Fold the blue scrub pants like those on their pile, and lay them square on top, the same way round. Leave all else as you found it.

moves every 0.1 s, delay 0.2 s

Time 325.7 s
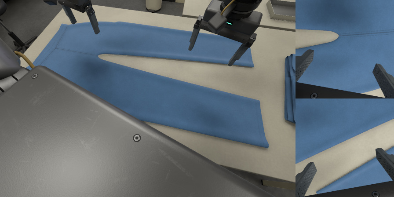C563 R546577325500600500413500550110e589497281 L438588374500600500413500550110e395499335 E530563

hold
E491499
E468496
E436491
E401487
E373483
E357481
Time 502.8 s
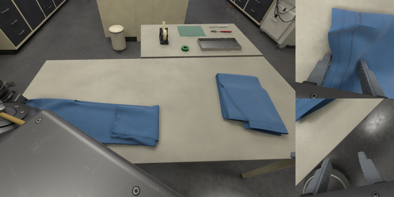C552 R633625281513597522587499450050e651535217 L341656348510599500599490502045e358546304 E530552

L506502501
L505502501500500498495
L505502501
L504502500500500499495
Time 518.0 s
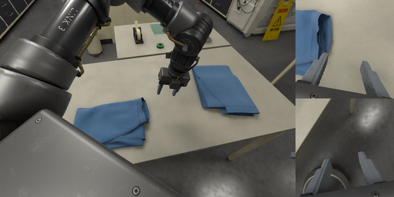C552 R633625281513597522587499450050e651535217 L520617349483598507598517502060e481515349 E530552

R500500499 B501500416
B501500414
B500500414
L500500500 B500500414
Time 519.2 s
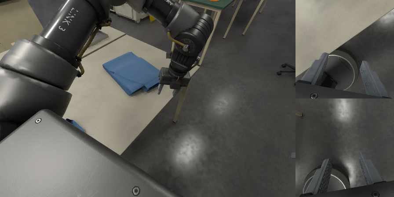C552 R633625281513597522587499450050e651535213 L520617349482598507598517502060e483515349 E530552

R499500501 B500500467
R499500502 B500500477
L499500501 B500500486
R499500501 L498500501 B502500496
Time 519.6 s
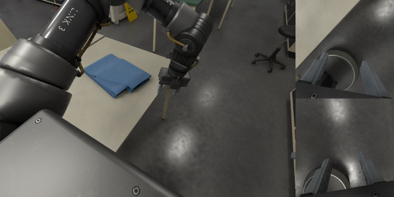C552 R633625281513597522587500450050e651535216 L520617349482598507598517502060e481515350 E530552

R499500501 B508500500
B517500501
B526500499
B535500499
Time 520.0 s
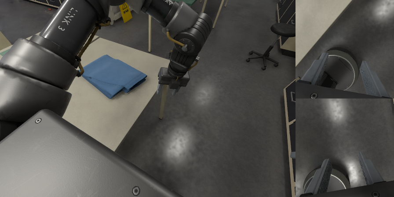C552 R633624282514597522587499450050e652535219 L520617350483598507598517502060e481515351 E530552

B543500499
B551500499
B559500498
R500500501 B565500499
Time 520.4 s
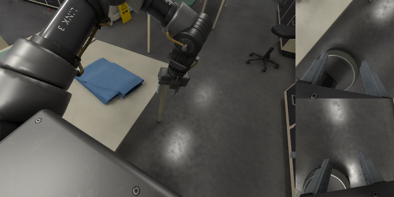C552 R633625281513597522587499450050e653535220 L520617350483598507598517502060e482515352 E530552

B568500499
B572500500
B573500500
B574500500
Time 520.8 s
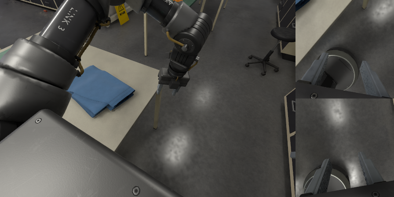C552 R633625281513597522587499450050e653535220 L520617349483598507598517502060e482515352 E530552

B574500500
B573500500
B569500500
B564500499
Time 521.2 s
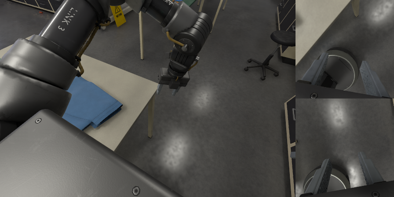C552 R633625281513597522587499450050e653535220 L520617350483598507598517502060e482515353 E530552

B559500500
B552500500
B545500500
B537500500
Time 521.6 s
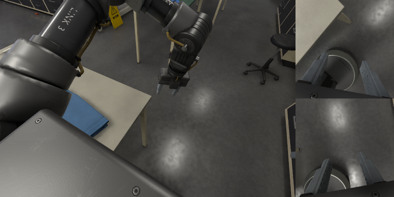C552 R633625281513597522587499450050e652535219 L520617349482598506598517502060e481515351 E530552

B528500500
B518500500
B509500500
B503500502
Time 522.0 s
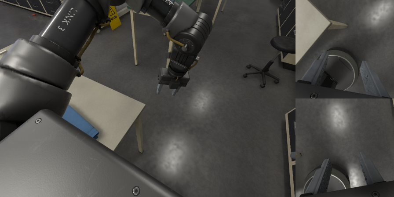C552 R633625281513597522587499450050e651535217 L520617349482598506598518502060e480515349 E530552

B500500506
B499500512
B499500518
B500500522
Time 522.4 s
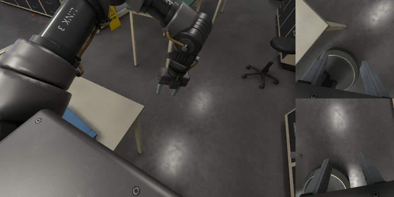C552 R633625281513597522587499450050e651535218 L520617350483598507598517502060e480515350 E530552

R499500501 L499500500 B500500526
B500500531
B500500536
B500500540
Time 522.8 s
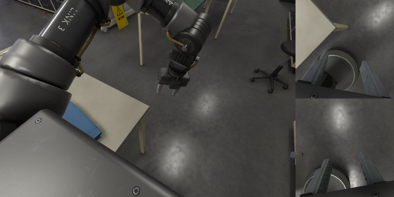C552 R633625281513597522587499450050e651535219 L520617349482598507598517502060e479515349 E530552

R499499501 B500500544
B500500548
L499500500 B500500552
B500500556
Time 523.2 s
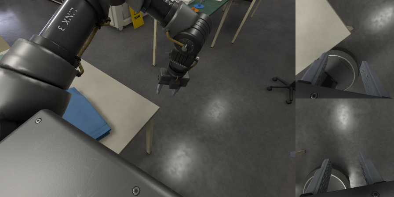C552 R633625282513597522587499450050e651535220 L520617349483598507598517502060e478515349 E530552

B500500561
L499500500 B500500565
R499500501 B500500568
B500500571
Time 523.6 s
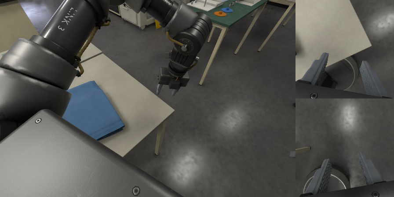C552 R633625282513597522587499450050e651535221 L520617349483598507598517502060e477515349 E530552

L499499500 B500500575
B500500578
B500500580
B499500583
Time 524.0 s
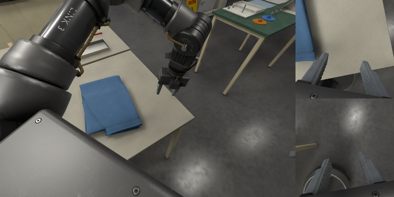C552 R632625282513597522587499450050e651535222 L519617350483598507598517502060e476515349 E530552

B499500584
B500500586
B500500588
B500500589
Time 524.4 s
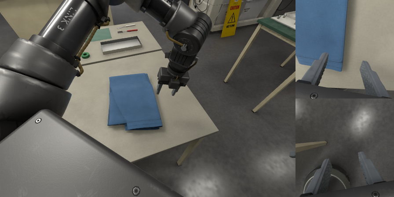C552 R632625282513597522587499450050e651535223 L519617350483598507598517502060e476515349 E530552

B500500590
L499500499 B500500592
B500500594
R499499500500499500500 L499500500 B500500594
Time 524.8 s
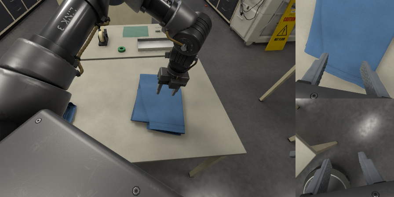C552 R632625282513597522587499450050e651535223 L519617349483598507598517502060e475515349 E530552

B500500592
L500500500500499500500 B500500593
B500500593
R500500500 B500500591
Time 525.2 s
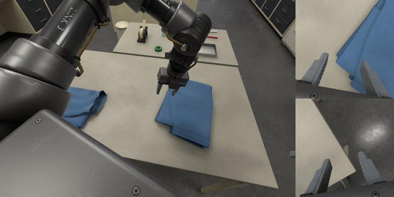C552 R632625282513597522587499451050e651535223 L519617350483598507598517502060e475515349 E530552

R500500500 B500500592
B500500590
B500500589
B500500586
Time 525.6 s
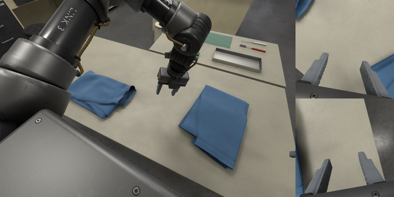C552 R633625282513597522587499451050e651535223 L519617350483598506598517503060e476515349 E530552

B500500584
B500500582
B500500579
B500500577
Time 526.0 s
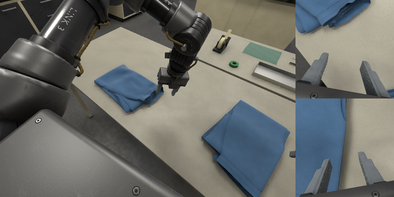C552 R633625282513597522587499451050e651535222 L519617350483598506598517503060e476515349 E530552

B500500574
B500500570
L500499499 B500500567
R500500499 B500500563
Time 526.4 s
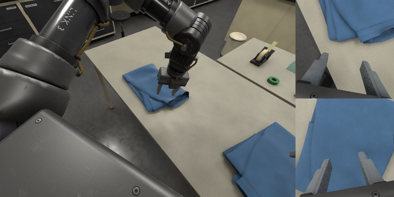C552 R633625282513597522587499451050e651535221 L519617350483598506598517503060e477515349 E530552

B500500559
B500500556
R500499499 B500500552
B500500547
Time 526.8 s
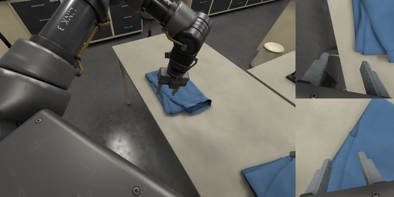C552 R633625282513597522587499451050e651535221 L519617349483598506598517503060e477515349 E530552

L501500500500501500500 B500501542
R501500499 B500501538
B500501534
R500500499500501500500 B500501530
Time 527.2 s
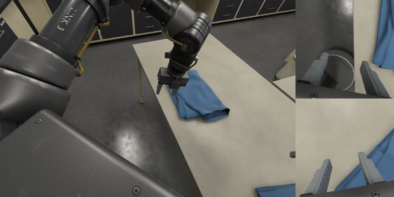C552 R633625282513597522587499451050e651535219 L520617349483598506598517502060e479515349 E530552

B500501525
B500501520
B500501514
R501500499 L501500499 B500501509
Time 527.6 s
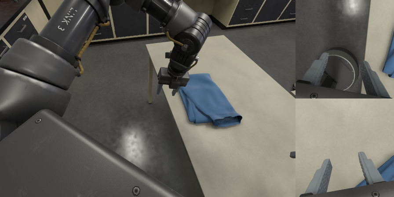C552 R633625281513597522587499450050e651535218 L520617349483598506598517502060e479515349 E530552

hold
hold
hold
B500500500 E495500
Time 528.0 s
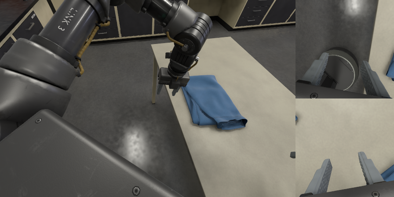C552 R633625281513597522587499450050e651535217 L520617349483598506598517502060e480515349 E530552

E474500
E442500
E412500
E398500
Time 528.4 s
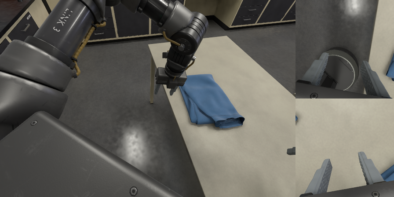C552 R628625292511597523590499457050e652535230 L510617351482598505598517510060e471515347 E525552

E405500
E433500
hold
hold
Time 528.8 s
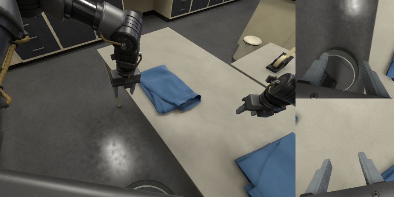C552 R596625336502597525600499495050e641535287 L464617346482598498587517547060e429515328 E503552

hold
hold
hold
hold
R494500504499501501504 L506500501501497499500
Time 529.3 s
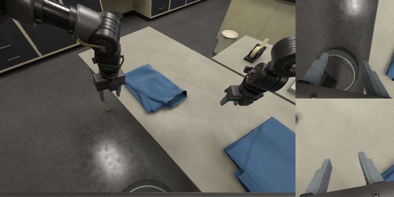C552 R590625341501597526600499500050e638535295 L458617344482598497584517551060e424515324 E500552

R488500508498503502508 L512501502502493498504
R483500511498504502500 L517502503503490497500
R482501511498504502505 L519503504503489497500
R481501512497505503500 L521503504503488497500
R480501513497505503505 L522503504504487497500
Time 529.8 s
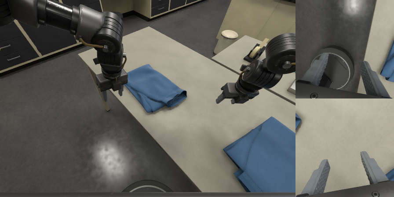C552 R586625344499597523600501496063e634535300 L463618345485599498579513560064e426517325 E500552

R479500514497506503500 L523502504504486496500
R478501514497506503507 L523503504504486496500
R477501515497506504500 L524504504505485495500
R477501515497506504506 L524505505505484495500
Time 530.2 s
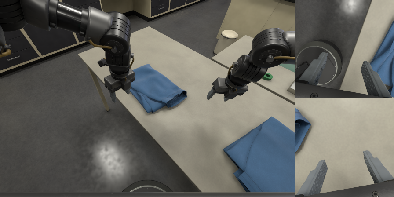C552 R578625350497598519599505488074e626535307 L472619346489599501567507574064e430520326 E500552

R477502515496507504500 L524505506505483495500
R477503514496507504507e480501515 L524506505505483495500e513508503
R477502515496507505500e480501514 L524507505505482495500
R478502514496508505507 L522507505505482495505
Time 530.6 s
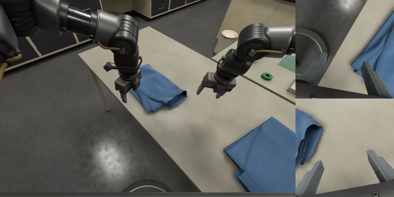C552 R568626356493599515597510479087e618536314 L482621348495600506549498587064e434523328 E500552

R478502514496508505500 L522508504505482495500
R479503513496508504507 L521507505506482495500
R480503513496507504500 L520507505506482495497
R481503511497507504500 L518508505506482495500
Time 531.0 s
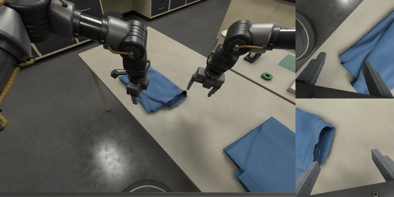C552 R560627361488599510594515468101e611538319 L491624350499599512525489596069e439528329 E500552

R482504510497509504500 L516508505504482495500
R483505510497511503500 L515509505502482496500
R484506510497512502500 L514509505501483497500
R485506509498512502505 L512510505501484497500
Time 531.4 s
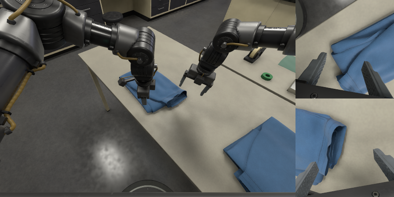C552 R552629366484598506588517456102e605541322 L498627352502598519499482598066e444533330 E500552

R486507508498512502500 L512510504500484497500
R487508507498512501500 L511510503500484497500e511511500
R488508507498511501497 L511510503500485497500e514508499
R489508506498511501500 L509511504500486497500e512509499
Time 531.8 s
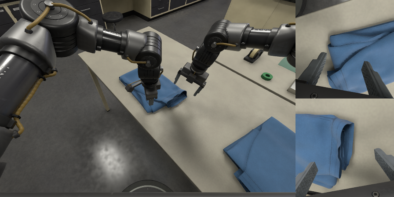C552 R547631369482598506581518443107e601543324 L502630354502598519479481596066e447537330 E500552

R490509505498510501500 L508511503500487498500e508513500
R491509504498510501500 L507511502500488498500e508513500
R492507505498509501500 L506509502500489498500
R494508503498508501500 L505509502500490498500
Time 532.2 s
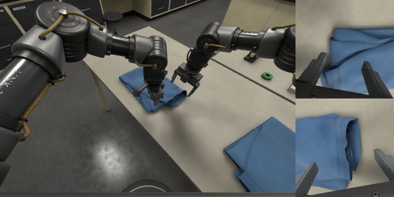C552 R542635372482598505570517430104e595547327 L507635356501598519458483589066e453542330 E500552

R495507503499507501500 L504507502500491498500
R496506502499506501500 L503506502500492498500
R497503502 L502504501500495499500
R499501501500502500500
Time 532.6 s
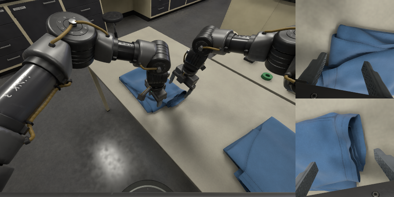C552 R539638373481598505561516422104e592550328 L509639357501598519445484582066e455546329 E500552

hold
hold
hold
R499503499 L500503499
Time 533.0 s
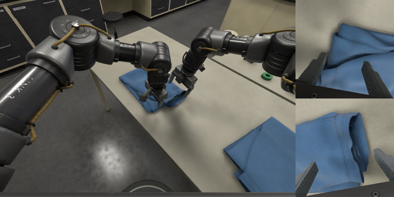C552 R539638374481598505559516421104e592551328 L509639357501598519443485581066e455546329 E500552

R499507499 L500507499
R499510499 L500511500
R500512500 L500512500
R500513500 L500514500
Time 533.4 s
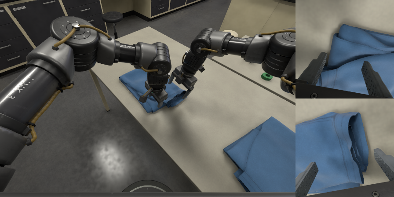C552 R539640373481598505559516421104e592552328 L509641357501598519443485581066e455547330 E500552

R501515500 L500514499501500500500
R501514500 L500515499
R500515500 L500515499
R499514500 L500513500
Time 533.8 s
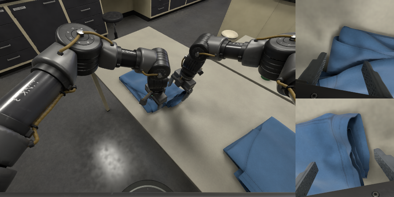C552 R539646373481598505559515421104e591556328 L509647356501598520443484580066e456552329 E500552

R500513500 L501512500
R500511500 L501511500
R500509499 L500510500
R499506499
